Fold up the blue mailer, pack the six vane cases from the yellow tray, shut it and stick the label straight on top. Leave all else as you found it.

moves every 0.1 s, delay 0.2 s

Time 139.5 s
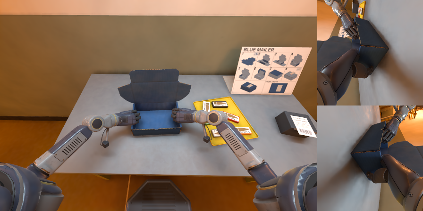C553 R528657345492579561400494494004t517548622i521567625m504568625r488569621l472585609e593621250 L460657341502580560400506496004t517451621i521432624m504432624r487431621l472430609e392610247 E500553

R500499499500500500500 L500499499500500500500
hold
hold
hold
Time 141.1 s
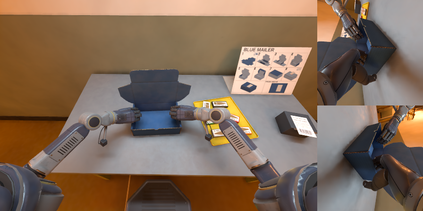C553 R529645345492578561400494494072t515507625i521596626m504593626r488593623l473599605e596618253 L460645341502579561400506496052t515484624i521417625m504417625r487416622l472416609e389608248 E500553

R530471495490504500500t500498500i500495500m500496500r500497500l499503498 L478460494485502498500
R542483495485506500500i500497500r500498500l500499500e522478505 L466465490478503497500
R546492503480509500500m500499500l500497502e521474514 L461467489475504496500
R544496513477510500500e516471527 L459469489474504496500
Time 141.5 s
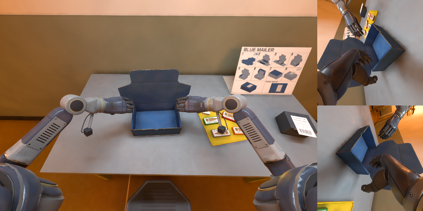C553 R541632343495587550400494501074t515503624i521592625m504592625r488592622l472603603e604610256 L451628338506590543400508497051t515486624i521420625m504419625r488419622l472417609e382595254 E500553

R538501523475510501500l500497502e510470537 L458471489473503496500
R534506529476510501500l500494503 L461473490475503496500
R532515530482508500500l500494503 L476483494484502497500
R532524529487506500500l500494502 L492494497
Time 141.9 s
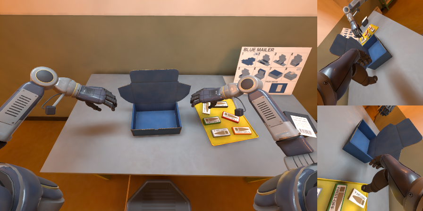C553 R559633351499599516402496518074t515502624i521591625m504591625r488592622l472599605e609598270 L433615332513599506401513498051t515486624i521420625m504419625r488419622l472417609e377582261 E500553

R532531527491504500500
R529532523495503499500 L500500498
R517521513l501498501
R506507503
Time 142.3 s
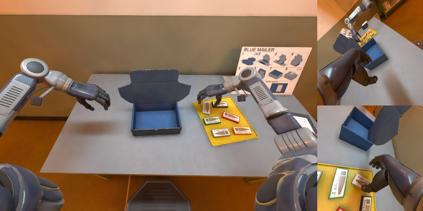C553 R572646363499600500403499525074t515502624i521591625m504591625r488592622l472593607e603594283 L431614331514599500401514498051t515486624i521420625m504419625r488419622l472417609e377581262 E500553

R501500499
Rl500501500
R501502499500500500500t500504500i500496500m500496500r500496500l500495501
R502514499500499500500t500512500i500488500m500488500r500488500l500486501
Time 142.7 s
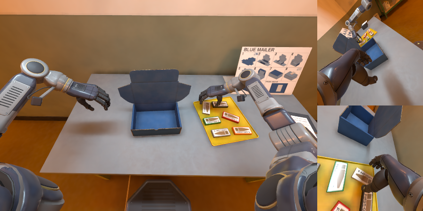C553 R573647364500600500403500525074t515502624i521591625m504591625r488592622l473591608e602594284 L431614331514599500401514498051t515486624i521420625m504419625r488419622l472417609e377581262 E500553

R502525499t500512500m500488500r500488500e493505505
R501526499500499500500t500511500i500489500m500488500r500488500l500490500e492505505
R500521499t500510500i500488500m500488500r500488500l500492500e493504505
R500511499t500509500i500489500m500490500r500490500l500496500
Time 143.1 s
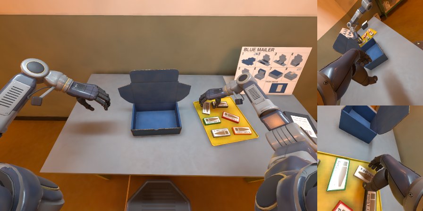C553 R574656364500600500403500524050t515514624i521579626m504579625r488579622l473577609e600596285 L431614331514599500401514498051t515486624i521420625m504419625r488419622l472417609e377581261 E500553

R500503499t500508500i500494500m500501500r500495500l500497500
Rt500504499i500498499m500500499r500499500l500498500
Rt501514497i500495498m500497498r500498499
Rt501522494i500489497m500493498r500497499
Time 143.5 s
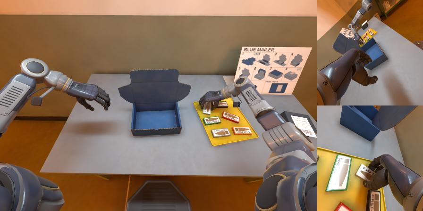C553 R574659364500600500403500524041t515517625i521573626m504574625r487572622l473572610e599596286 L431614331514599500401514498051t515486624i521420625m504419625r488419622l472417609e377581262 E500553

Rt501523495
Rt501523495i499487498m500493499l500498500
hold
R500497499
R500481498i500487497
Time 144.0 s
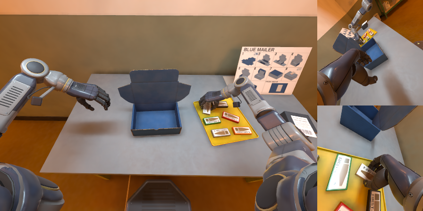C553 R574659364500600500403500524039t516519624i521573625m504573625r487572622l473570610e599596286 L431614331514599500401514498051t515486624i521420625m504419625r488419622l472417609e377581262 E500553

R498464497500501500500
R491456492500503500500
R483457484500506500500e516495483
R475462477500511500500e517500476
